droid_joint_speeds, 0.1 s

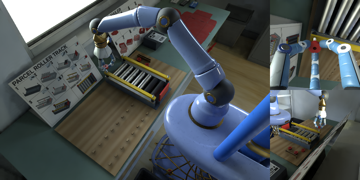R joints 15 53 33 67 -29 68 -147, 641 27 152, -1 -2 -100, -97 25 1, 23, tips 0 -20 146, 17 10 146, -16 10 146. Torso joints 520. Base. Camera 78 549 900, 35 -50 -79, -82 -57 0

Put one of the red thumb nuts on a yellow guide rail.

[-0.01, 0.04, -0.02, 0.03, -0.02, -0.07, 0.02, 0.94, 0.000, 0.000, 0.000, 0.000, 0.000, 0.000, 0.000, 0.000, 0.000, 0.000, 0.000, 0.000, 0.00]
